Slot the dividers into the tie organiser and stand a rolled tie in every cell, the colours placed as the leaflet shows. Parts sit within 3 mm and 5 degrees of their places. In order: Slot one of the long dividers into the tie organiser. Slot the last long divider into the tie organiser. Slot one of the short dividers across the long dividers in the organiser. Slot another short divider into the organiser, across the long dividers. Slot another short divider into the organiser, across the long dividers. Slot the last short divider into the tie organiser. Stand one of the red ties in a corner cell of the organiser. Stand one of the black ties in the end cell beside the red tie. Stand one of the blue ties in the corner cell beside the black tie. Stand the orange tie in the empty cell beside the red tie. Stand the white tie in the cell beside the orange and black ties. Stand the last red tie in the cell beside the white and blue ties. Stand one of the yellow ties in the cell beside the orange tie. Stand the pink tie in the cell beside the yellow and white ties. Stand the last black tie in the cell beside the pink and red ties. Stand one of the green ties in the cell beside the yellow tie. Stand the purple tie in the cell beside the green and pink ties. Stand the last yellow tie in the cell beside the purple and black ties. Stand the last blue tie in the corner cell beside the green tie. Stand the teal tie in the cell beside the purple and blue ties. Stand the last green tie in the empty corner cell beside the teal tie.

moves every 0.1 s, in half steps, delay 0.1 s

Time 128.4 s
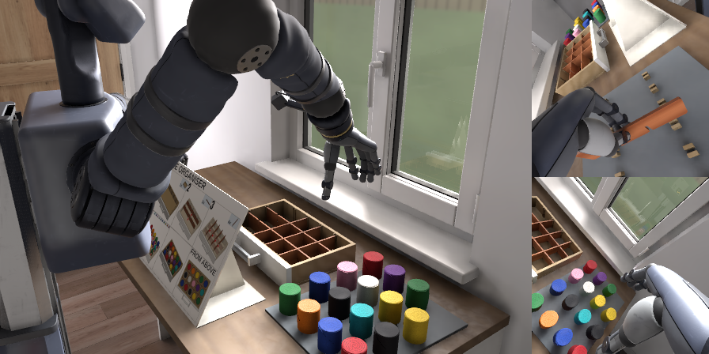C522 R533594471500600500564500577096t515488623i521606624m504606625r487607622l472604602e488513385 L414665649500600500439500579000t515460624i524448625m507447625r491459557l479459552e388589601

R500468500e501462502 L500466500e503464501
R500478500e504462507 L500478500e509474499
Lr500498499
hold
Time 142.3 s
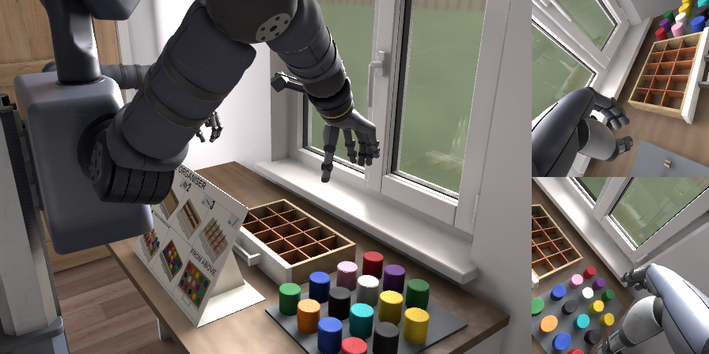C522 R532588475500600500562500579096t515488623i521606624m504606625r487607622l472604602e493506386 L450619624509600498402509519016t515469625i524438625m507437625r490460566l479461560e355564593

R502500466500508500500 L544500486502508499500 B500500522
R502498464500508500500 L546500486502508499500 B500500523
R504500462498508501500 L547500487500508500500 B500500523
R503500460497508499500 L550500485500508500500 B500500523
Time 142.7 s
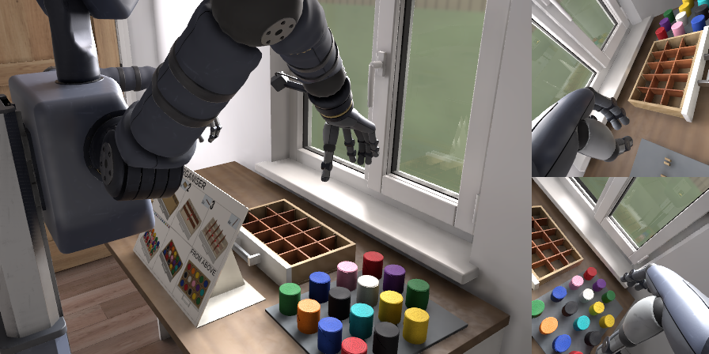C522 R532587476499600500561500579096t515488623i521606624m504606625r487607622l472604602e495507386 L448619624509600498402509518016t515469625i524438625m507437625r490460566l479461560e353568593

R503500458499508498500 L552500485500510500500 B500500523
R504500458500510500500 L552498486500510500500 B500500524
R503500459500510500500 L552498485500508500500 B500500525
R504500459500510500500 L553500483500508500500 B500500525
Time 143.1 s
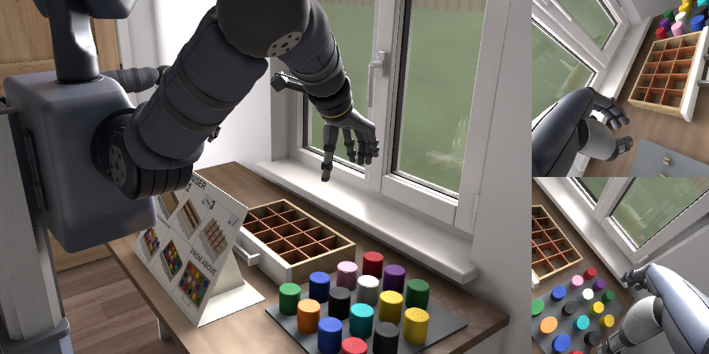C522 R532587476500600500561500579096t515488623i521606624m504606625r487607622l472604602e496509385 L448619624509600498402509518016t515469625i524438625m507437625r490460566l479461560e353572593

R504500457498510501500e474510468 L554500484500510500500 B500500524
R504500455498510501500e473508468 L556500485502510499500e545506515 B500500524
R503500456500508500500e473510466 L556500484500510500500 B500500524
R502500456500508500500e473510465 L554498483500510500500 B500500524
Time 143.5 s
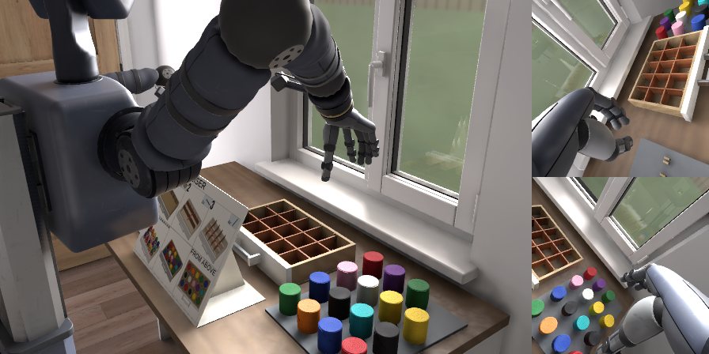C522 R532587476500600500561500579096t515488623i521606624m504606625r487607622l472604602e497512384 L448619625509600498402509518016t515469625i524438625m507437625r490460566l479461560e353575593

R503500456498510500500 L554500482500510500500 B500500524
R504500458498510500500 L552500486500510500500 B500500524
R503500459500510500500 L552500485500510498500 B500500523
R504500459500510500500 L554500485502508498500 B500500522
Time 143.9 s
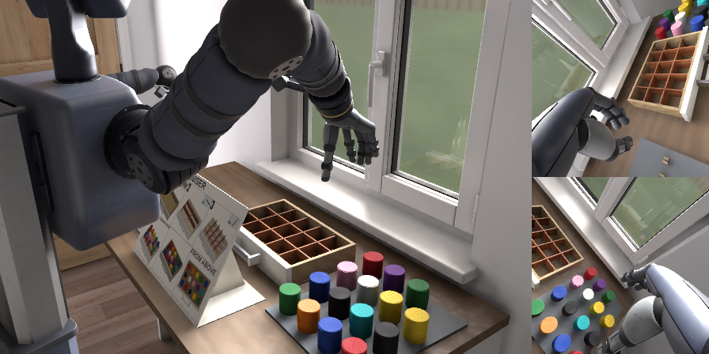C522 R532588476500600500561500579096t515488623i521606624m504606625r487607622l472604602e497514383 L448619624508600498402509518016t515469625i524438625m507437625r490460566l479461560e354577592

R504500457498510500500 L552500485502508500500 B500500522
R503500459498508500500 L550498484500510500500 B500500522
R502500462500508500500 L549498485500510500500 B500500521
R503498462500508500500 L549500486500508500500 B500500520
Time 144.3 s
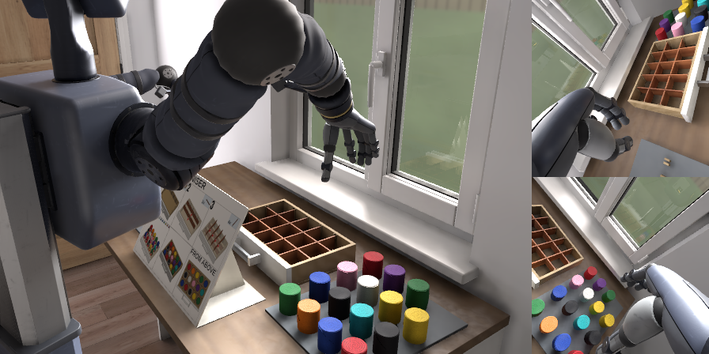C522 R532588475500600500561500579096t515488623i521606624m504606625r487607622l472604602e495516383 L449619624509600498402509519016t515469625i524438625m507437625r490460566l479461560e355578591

R503498462500508500500 L547502487500508500500 B500500519
R504500464498508500500 L545500488500508500500 B500500518
R503500466498508500500 L544498488500506500500 B500500518
R503500468500508500500 L542500487500506500500 B500500517
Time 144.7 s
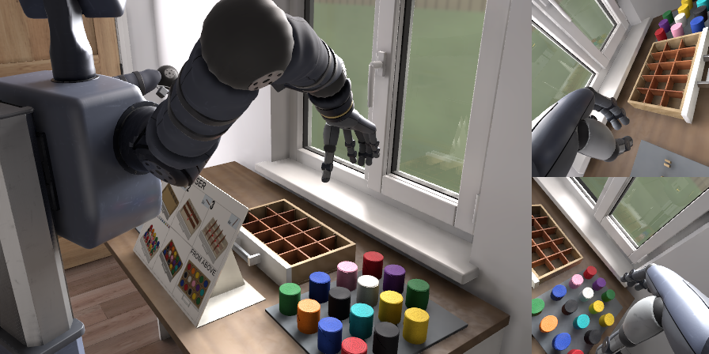C522 R532588475499600500561501579096t515488623i521606624m504606625r487607622l472604602e492517382 L450619624509600498402509519016t515469625i524438625m507437625r490460566l479461560e357580590

R502500470500508500500 L538500488500508500500e532494506 B500500515
R502500470500506500500 L536500488502508500500 B500500514
R502500472500506500500 L534498490502506500500 B500500513
R503500474500506500500 L532500491500504500500 B500500512
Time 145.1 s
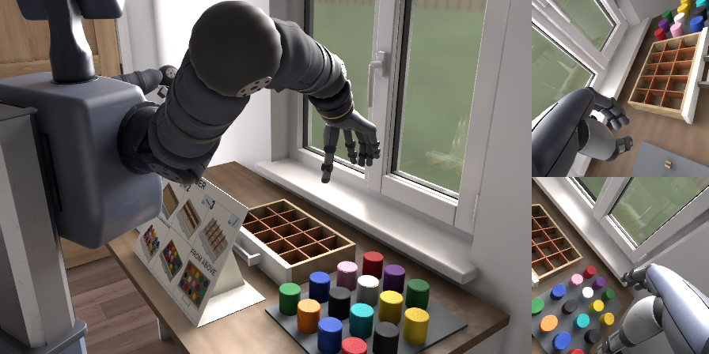C522 R532588474499600500562500579096t515488623i521606624m504606625r487607622l472604602e489519382 L450619624508600498402509520016t515469625i524438625m507437625r490460566l479461560e358579589

R503500476498506500500 L530500491500504500500 B500500511
R501500478498504500500 L526500491500506500500 B500500510
R501500480500504500500 L522500493 B500500509
R501500482500504500500 L522498493500504498500 B500500507
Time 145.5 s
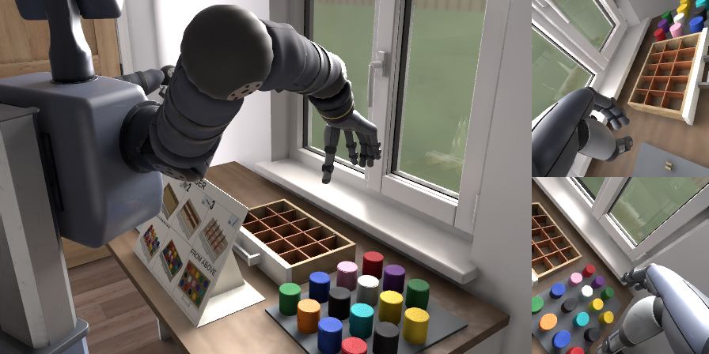C522 R532588473500600500562500578096t515488623i521606624m504606625r487607622l472604602e487520383 L452619623508600498402509520016t515469625i524438625m507437625r490460566l479461560e360579588

R501498484 L520498495 B500500506
R501500486500502500500 L518500495500504500500 B500500504
R501500490500504500500 L512500495 B500500503
R501500492 L510500495
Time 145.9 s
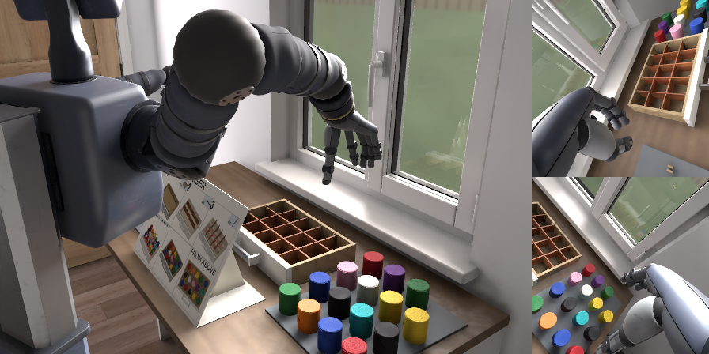C522 R533588472500600500563500578096t515488623i521606624m504606625r487607622l472604602e485521382 L453619623509600498403509521016t515469625i524438625m507437625r490460566l479461560e362579587

R500500494 L508500499
R500498496 L506500498500502500500
R500500496 L504500498
R500500498
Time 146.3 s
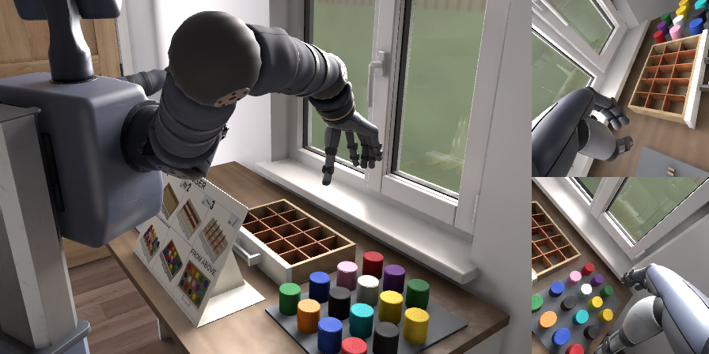C522 R533587471500600500564500577096t515488623i521606624m504606625r487607622l472604602e484521382 L454619622509600498403509522016t515469625i524438625m507437625r490460566l479461560e363580587

hold
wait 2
R500504500 L500504500
R500516500e500516500 L500516500e500516500
R500532500e500534500 L500532500e500532500
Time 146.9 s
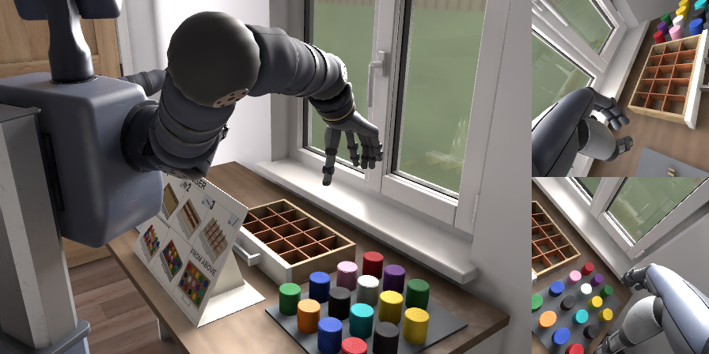C522 R533588471500600500564500577096t515488623i521606624m504606625r487607622l472604602e483521381 L455619622509600498403509522016t515469625i524438625m507437625r490460566l479461560e364580587

R500540500e498542500 L500540500e500540500
R500536500e498540500 L500534500e500538500
R500524500e500528500 L500522500e500526500
L500508500
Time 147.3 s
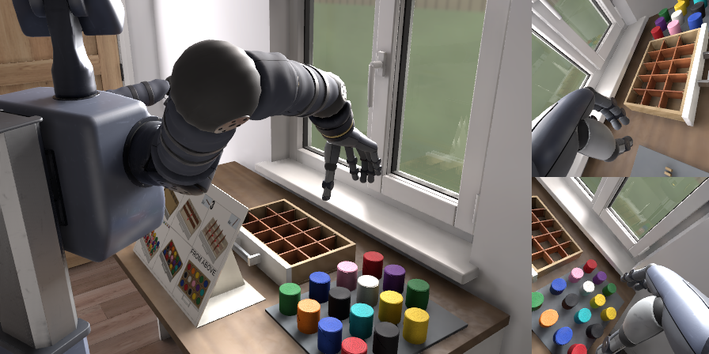C522 R533596471499600500564501577096t515488623i521606624m504606625r487607622l472604602e483529381 L455627622509600498403509522016t515469625i524438625m507437625r490460566l479461560e364588587

hold
hold
hold
hold
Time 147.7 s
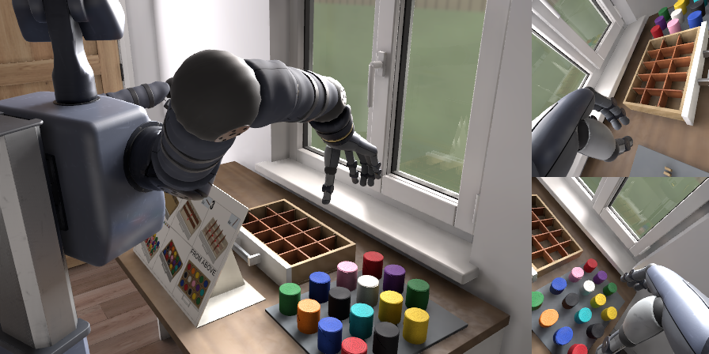C522 R533597471500600500564500577096t515488623i521606624m504606625r487607622l472604602e483531381 L455628622509600498403509522016t515469625i524438625m507437625r490460566l479461560e364589587

E496500
E478499
E448499
E415498
E386497
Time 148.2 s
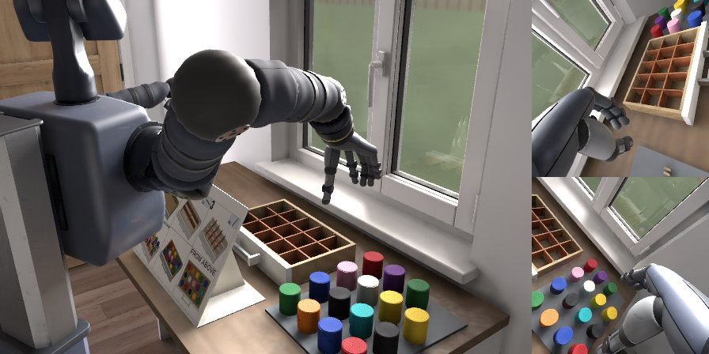C522 R533597471500600500564500577096t515488623i521606624m504606625r487607622l472604602e483530381 L455628622509600498403509522016t515469625i524438625m507437625r490460566l479461560e364589587

E366496
E357496
E360496
E376497
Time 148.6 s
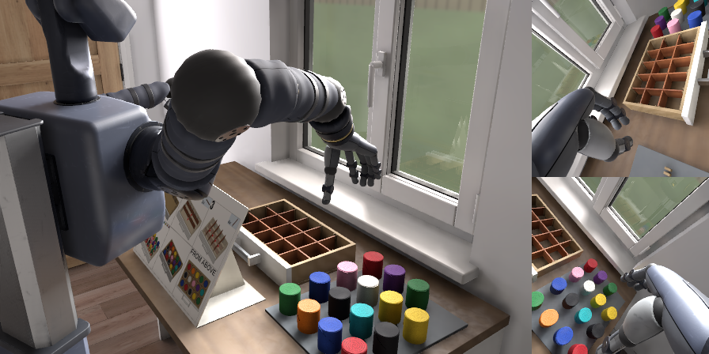C522 R533597471500600500564500577096t515488623i521606624m504606625r487607622l472604602e483530381 L455628622509600498403509522016t515469625i524438625m507437625r490460566l479461560e364589587

E403498
E438499
hold
hold
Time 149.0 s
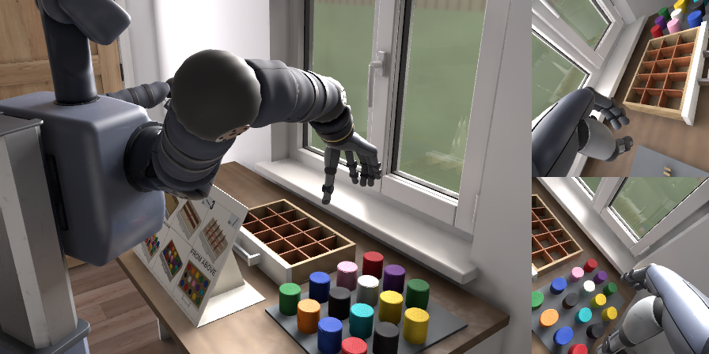C522 R533597471500600500564500577096t515488623i521606624m504606625r487607622l472604602e483530381 L455628622509600498403509522016t515469625i524438625m507437625r490460566l479461560e364589587

hold
hold
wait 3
Rm500497500
Ri498500500m500480498r500487501l500497502
